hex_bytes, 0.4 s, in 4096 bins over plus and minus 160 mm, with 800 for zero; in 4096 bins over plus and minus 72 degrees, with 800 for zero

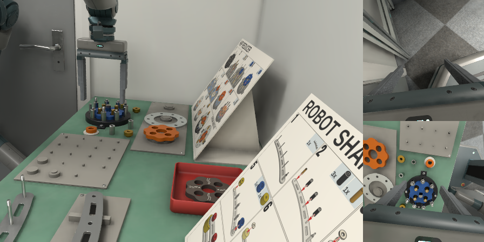R -207 284 915, 1 100 0, -100 1 5, 103. L -389 920 1063, 44 89 -12, -25 -1 -97, 128. Camera 1218, 3 35 94, 100 -8 0

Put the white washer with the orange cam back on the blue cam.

AAD8778CF7F57FE800975800800800800800800000
